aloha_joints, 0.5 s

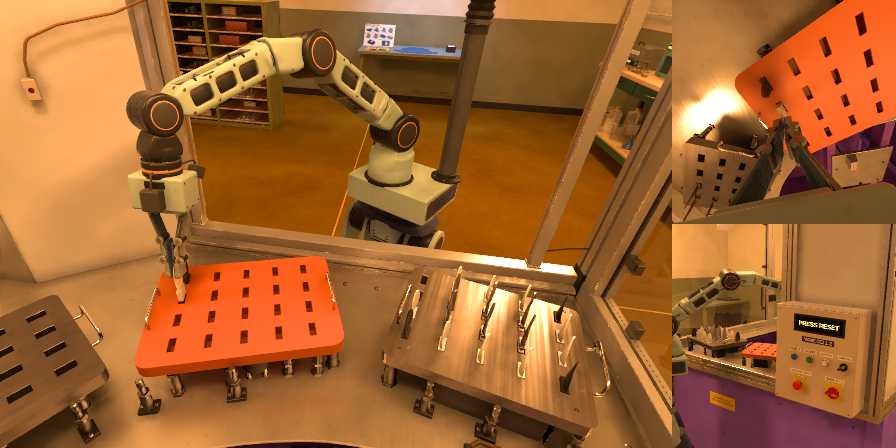R joints 15 48 16 57 -6 67 -36, 702 -53 176, 15 9 -98, -55 84 0, 4. Torso joints 421. Base. Camera 946 520 637, -66 -52 -54, -63 77 3
[0.260, 0.844, 0.279, 1.000, -0.110, 1.177, -0.629, 0.03, 0.421, 0.000, 0.000, 0.000]

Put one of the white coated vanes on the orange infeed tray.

[0.261, 0.853, 0.277, 1.020, -0.112, 1.147, -0.629, 0.00, 0.421, 0.000, 0.000, 0.000]
